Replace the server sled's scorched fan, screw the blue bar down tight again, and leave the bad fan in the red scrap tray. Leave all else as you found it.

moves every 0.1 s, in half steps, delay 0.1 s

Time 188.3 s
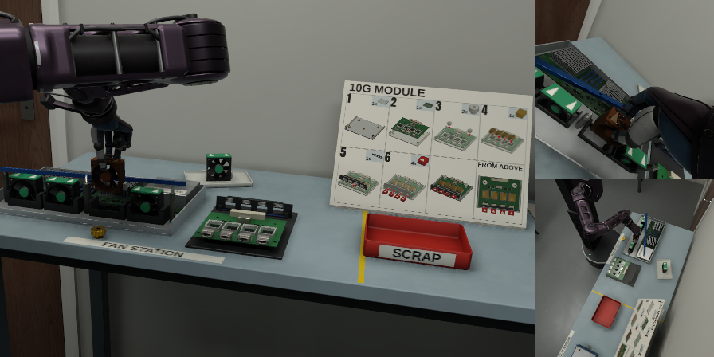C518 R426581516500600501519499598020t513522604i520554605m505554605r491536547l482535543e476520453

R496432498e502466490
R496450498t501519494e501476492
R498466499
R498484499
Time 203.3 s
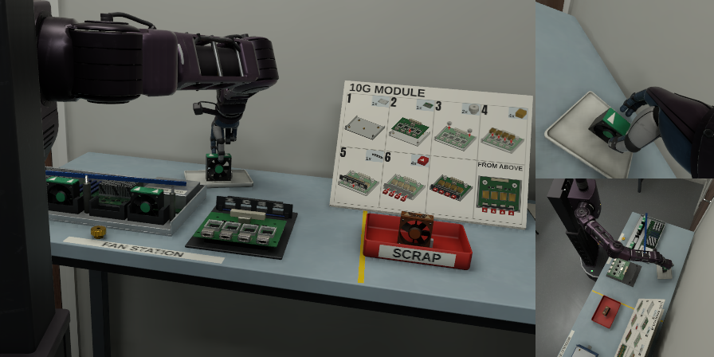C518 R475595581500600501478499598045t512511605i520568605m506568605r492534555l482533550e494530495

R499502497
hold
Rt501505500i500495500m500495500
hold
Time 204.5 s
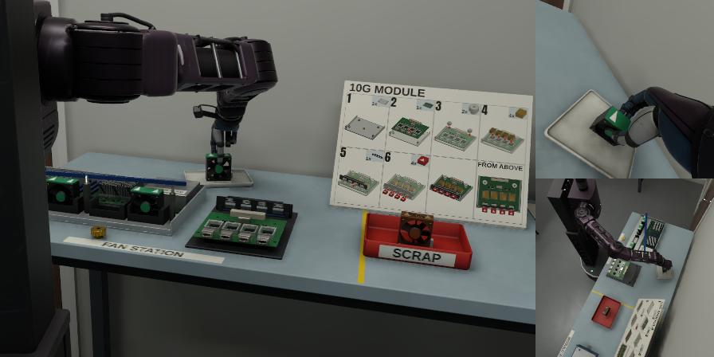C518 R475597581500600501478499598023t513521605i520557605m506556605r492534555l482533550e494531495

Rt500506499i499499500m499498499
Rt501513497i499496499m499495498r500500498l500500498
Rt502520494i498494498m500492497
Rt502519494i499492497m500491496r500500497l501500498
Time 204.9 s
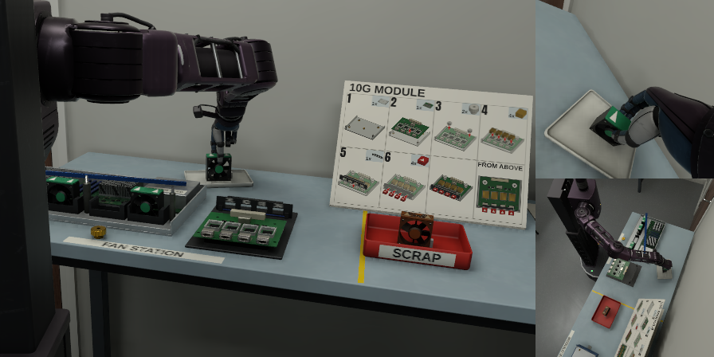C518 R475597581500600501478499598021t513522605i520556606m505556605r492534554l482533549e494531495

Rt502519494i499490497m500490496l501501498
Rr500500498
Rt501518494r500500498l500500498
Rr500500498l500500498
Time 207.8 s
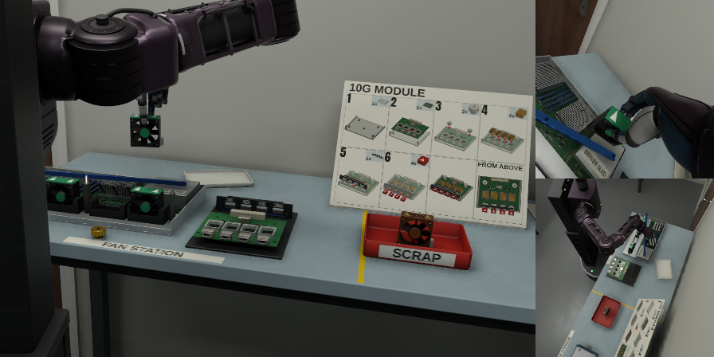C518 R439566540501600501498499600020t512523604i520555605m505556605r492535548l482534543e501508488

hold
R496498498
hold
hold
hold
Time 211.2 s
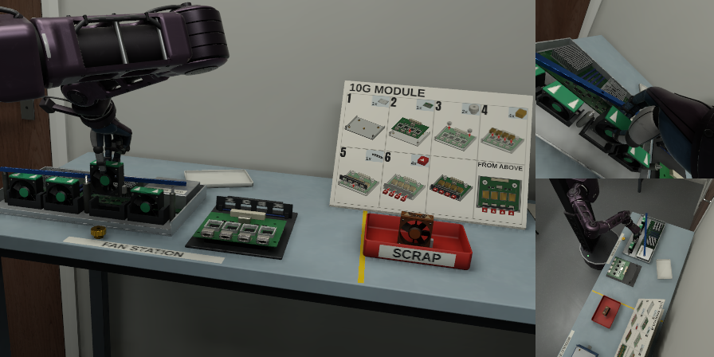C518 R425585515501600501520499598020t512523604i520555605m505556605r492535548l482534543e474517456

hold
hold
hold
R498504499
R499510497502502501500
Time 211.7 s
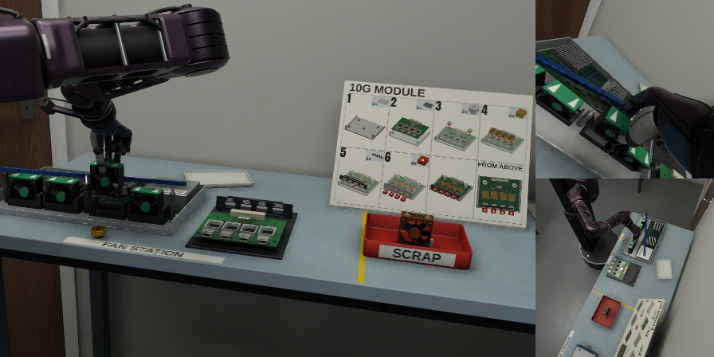C518 R426585515501600501520499598020t512523604i520555605m505556605r492535548l482534543e475518456

R499514497
R499516497
R499518497
R498520499
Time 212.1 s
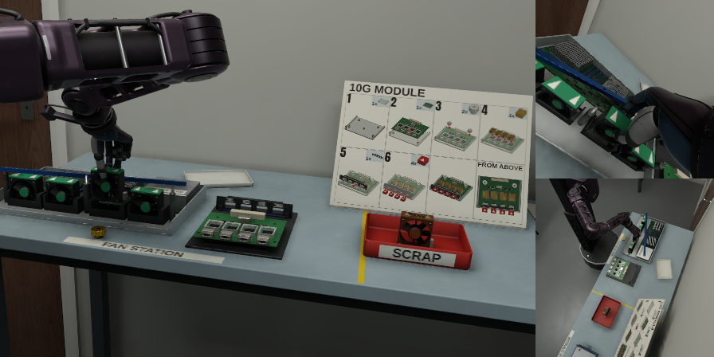C518 R426588515501600501521499598020t512523604i520555605m505556605r492535548l482534543e475520456

R498522499
R498526499
R498524499
R496522498
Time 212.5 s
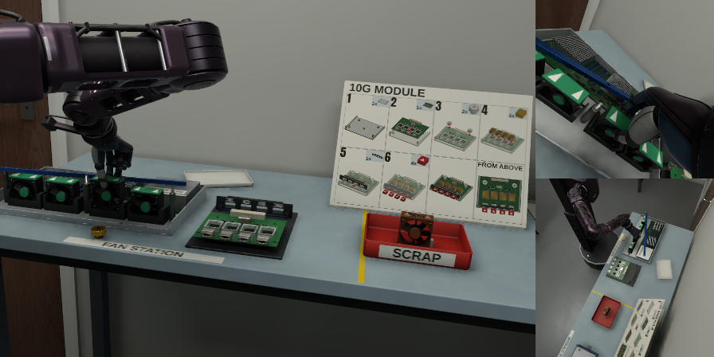C518 R426594515501600501521499598020t512523604i520555605m505556605r492535548l482534543e474523457

R496512498
hold
hold
hold
R499502497t503526491i498486495m499486495r500501499l500501500
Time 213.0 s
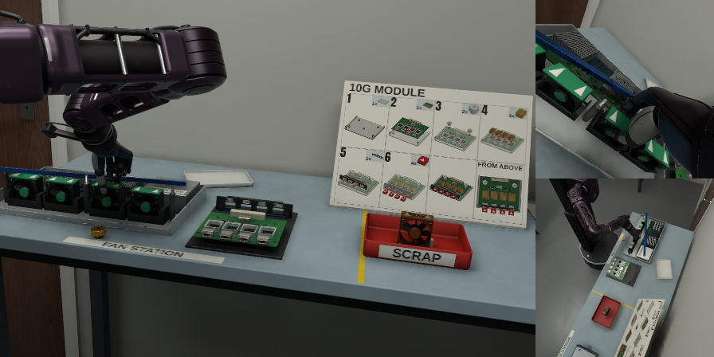C518 R426596515501600501521498598020t512523604i520555605m505556605r492535548l482534543e474525457

R499506497t503529488i497484494m499484494
R498508499t503530488
R498508499t504530487
R499508497
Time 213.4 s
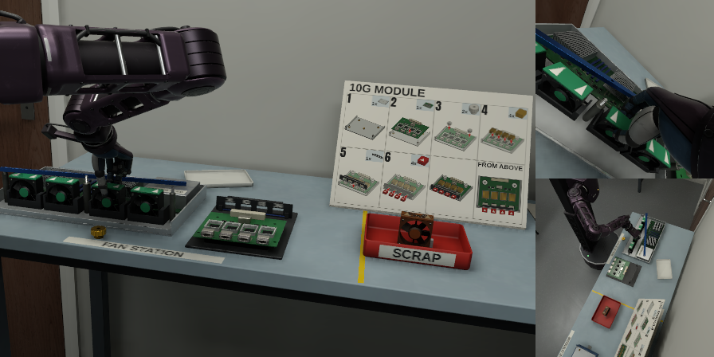C518 R426597515501600502521498598019t512523604i519555605m505555605r492536547l482535543e474525457

R499508497
R499502497
R499498497e499490502
R499494497e500490500
R499492497
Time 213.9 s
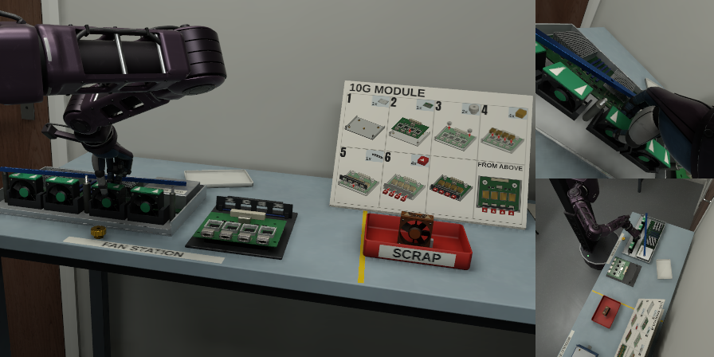C518 R426597515501600502520498598019t512524604i519555605m505555605r492536547l482535543e474525457

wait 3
R498494499t501516496i500492498m500492497
R496496498t500499500i500499500m500499500
Rt500498500i500502500m500502500
Rt500496500i499504500m500504500
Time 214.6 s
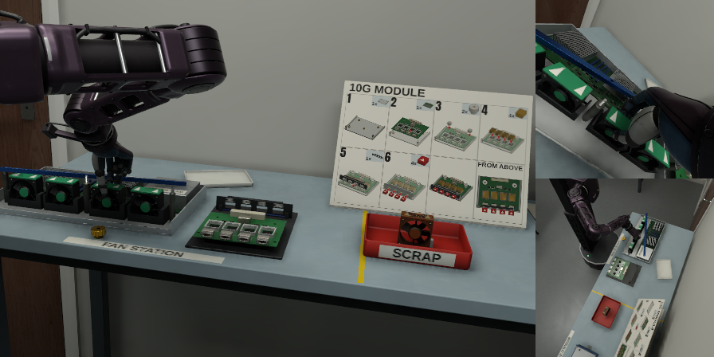C518 R426596515501600501521498598022t512522605i519556605m505556606r492536547l482535543e474524457

Rt500490499i499511499m500510499r500500501l500500501
Rt501488500i500513500m500512499r500497503l500500503
Rt501492500i501507500m500508500r500498505l501498504
Rm500503500r500499503l500499502
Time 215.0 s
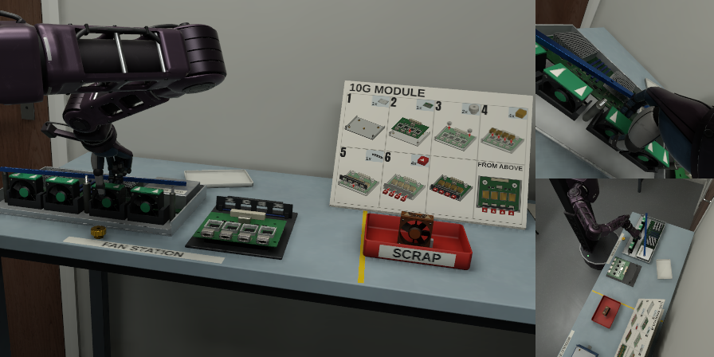C518 R426596515501600501521498598043t512512604i519568605m505567605r492534549l481535545e474524457

Rr500500502l501498503
R500500500r500501503
hold
Rt500501500r500501503l500500502
Rr500500502
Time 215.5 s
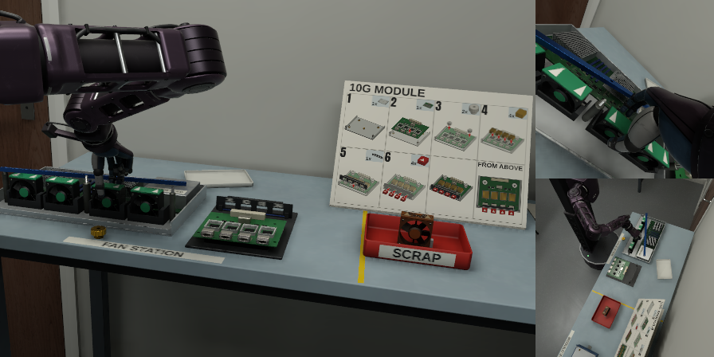C518 R426596515501600501521498598045t513510605i520567605m505568605r492534553l482533548e474524457

hold
hold
R498482499m500499500
R497462501t500504500i500497500m500496500
R492440509500496500500t500508499i500496500m500496499
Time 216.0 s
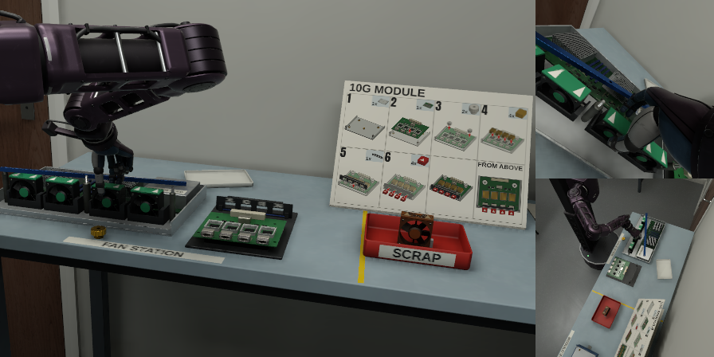C518 R426594515501600501521498598044t513511605i520567605m505568605r492534555l482533550e474524457

R482432521501492503500t500504500m500496500
R467444547501476509500t500508499i500496500m500496499e489468511
R457466566499462513500t500499500i501500500m500501500e476478525
R455488570499458513500t500507499i500496500m500497500r500500499l500500499e472488529
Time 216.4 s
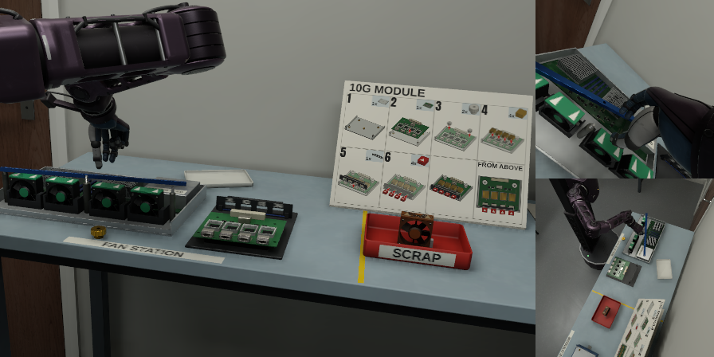C518 R421583522497600501510499600032t513518604i520563605m505562605r492534555l482533550e473517457

R462502558502464512500t500498500i501500500m500501500r499500500l501500500
R476512535501476509500t500504500i500497500m500497500
R488516517500488504500t499497501i500501500m500499500r500500501l500500501
R494514504
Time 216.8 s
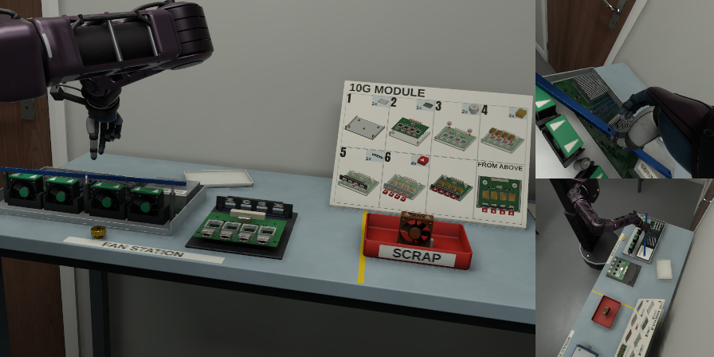C518 R415583532490599499488500599029t513520604i520561605m505562605r491534555l483533550e468517463

R496508500i500501500
R497502501
Rt500499500
hold
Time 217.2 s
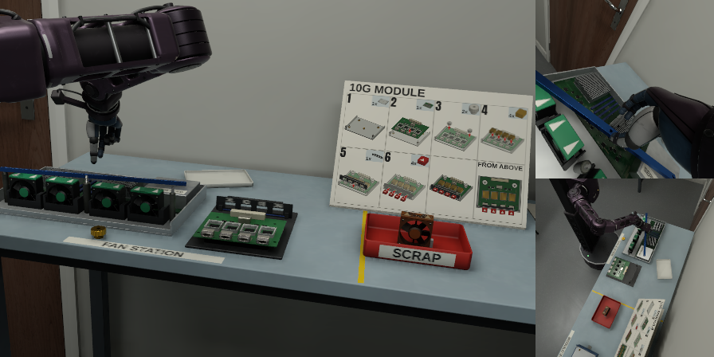C518 R414585533489599499487499599031t512518605i520562605m505561605r492534556l482533550e467518464

hold
R497514497t500501500i500499500
R497528497500498500500t500502500i499500500
R497536497t501507499i500498500m500498500r500500499l500500499
R498534499t500501500i500499500m500499500r500499500
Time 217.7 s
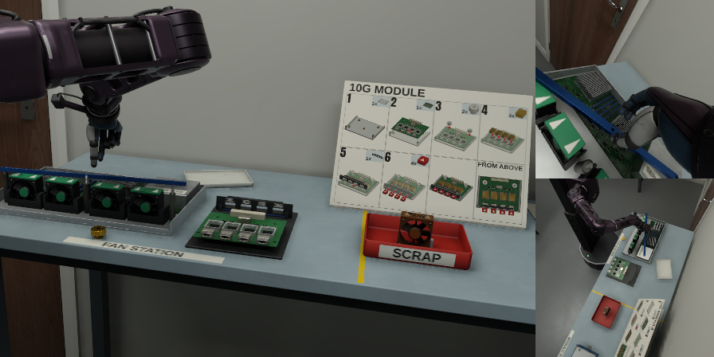C518 R414588532489599499487500599031t512518605i520561605m505561605r492534556l482533550e467520464

R498528499t500499500
R498520499
R497514497l501500501
R497512497
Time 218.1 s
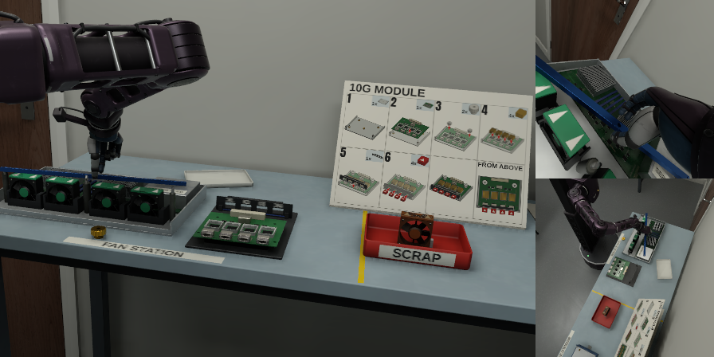C518 R414594533489599499486500599028t513519605i520560605m505560605r492533556l482533549e467524465

Rr500501500
R498502499
hold
Rt500505500i500495500m500496500
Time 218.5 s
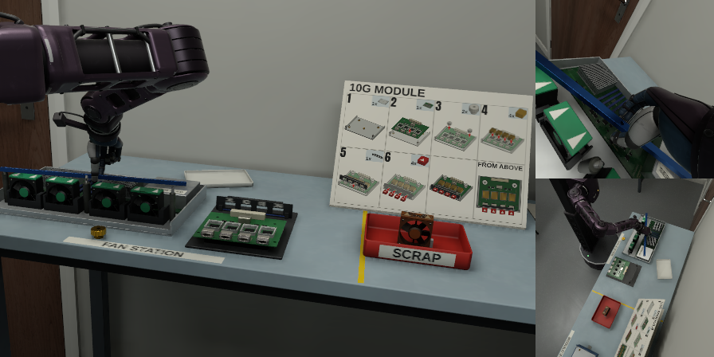C518 R414596533489599499486499599029t512519605i520560605m505560605r492534556l483533550e466525465

hold
Rt500505500i500495500m500496500
Rt500505500i500495500m500496500
Rt500504500i500495500m500496500
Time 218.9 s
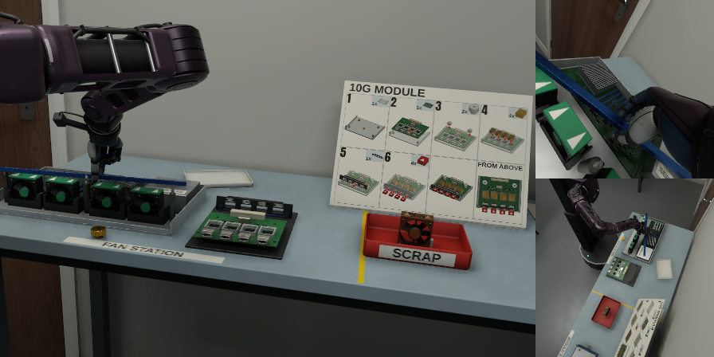C518 R414596533489599499486499599020t513524605i520555605m505556605r492534556l483533550e466525465

Rt500504500i500495500m500496500
Rt500505500i500495500m500496500
Rt500500499i500500499m500496500
Rt500504499i499498499m500499500
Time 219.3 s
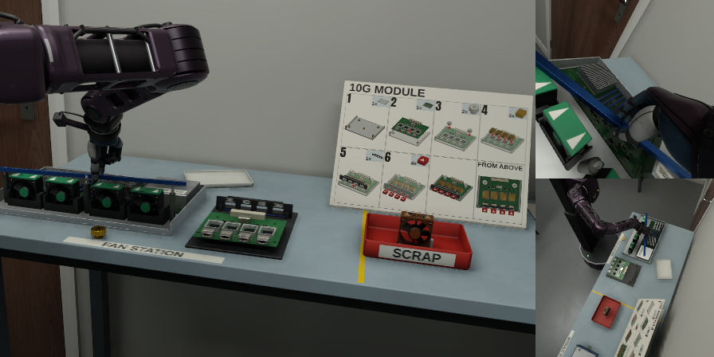C518 R414596533489599499486499599013t513526605i520552606m505552605r492534556l483533550e466525465

Rt501510497i499495498m500497498r500500498l500500498
Rt501516495i499492498m500495497
Rt501516495r500500497
Ri499492498m499494498l501500498
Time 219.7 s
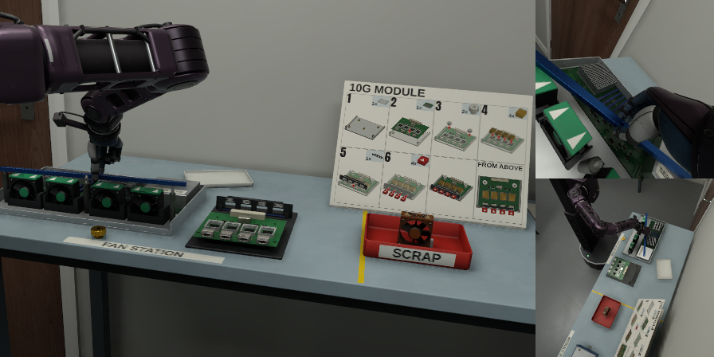C518 R414596533489599499486499599011t513528604i520551605m505551605r492534554l482533549e466525465

Rr500500498
R496494498501500494500r500500498l501500498
R496488498502500486500m500494497r500500498l500500498
R495480496504502480500e490478509
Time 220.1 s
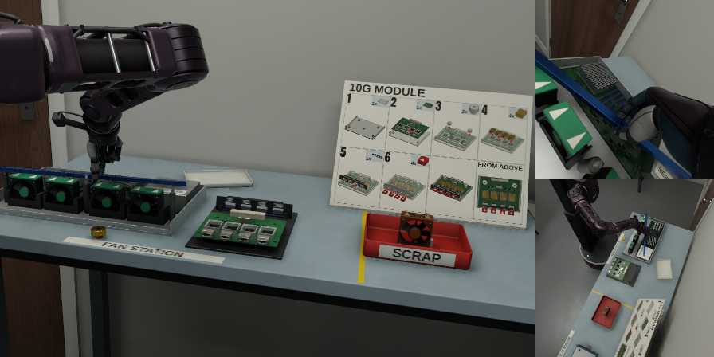C518 R414595533492600499487500599011t513528604i520551606m505551605r492534552l483533547e466524465

R494476493506504476500t502515495r500500498l500500498
R495474487503508477500
R496474479502512481500r500500498l500500498
R497478471502518486500
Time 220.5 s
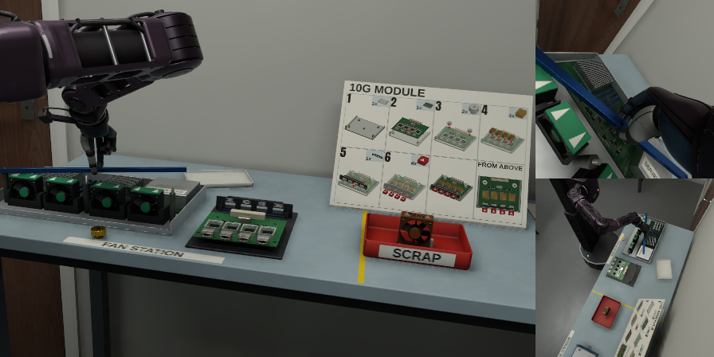C518 R414591531507600502490499600011t513528604i520551606m505551605r492534550l483533545e464520467

R496482464500520489500
R496488464499522493500i498492497r499501499l500501499
R495492465500522496500
R494496467499520497500
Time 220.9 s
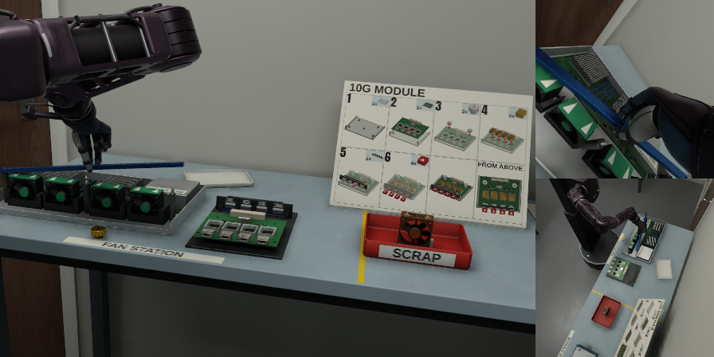C518 R415588524514599501505499600011t513528604i520551605m505551605r492534548l482533543e463518468

R494498467498520499500e497494503
R496498474500516500500r500501499l500501500e494490504
R495498481501512498500e491486507
R497498488e491486505
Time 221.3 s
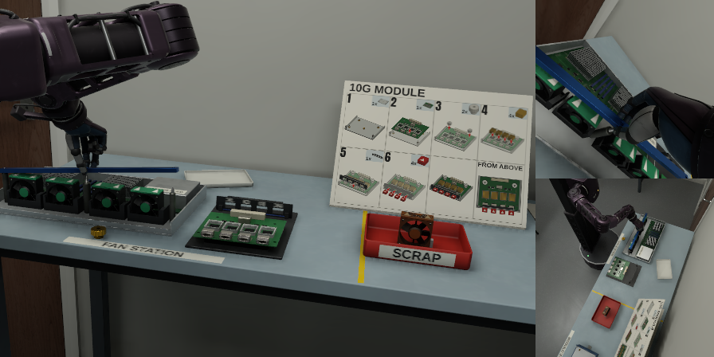C518 R414588519514599499517499598010t513528605i520551605m505551605r491535547l482534543e462518468

R497498492498504499500e491486505
Re495490502
hold
hold
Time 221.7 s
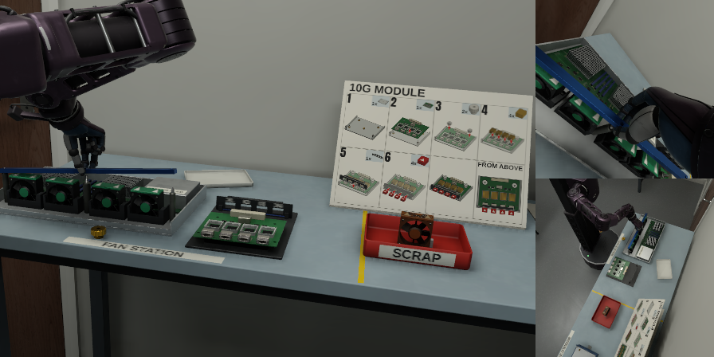C518 R414588517514599498520499598010t513528605i520551605m505551605r492535547l482535543e460515469

hold
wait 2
R499500497502500501500
R499502497501500503500
R499504497501500503500
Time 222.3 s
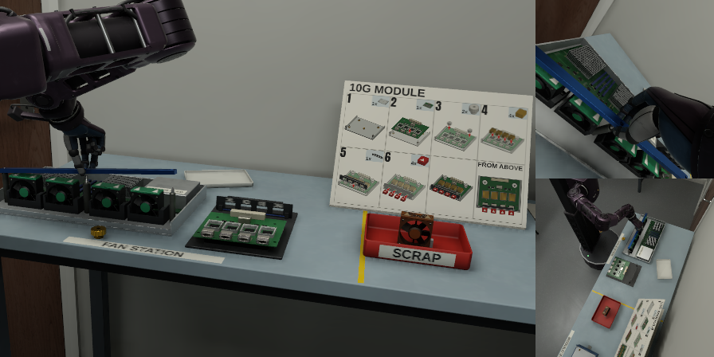C518 R414588517514599498520499598010t513528605i520551605m505551605r492535547l482535543e460515469

R498504499501500503500
R498504499501500503500
R498504499500500504500
R499504497
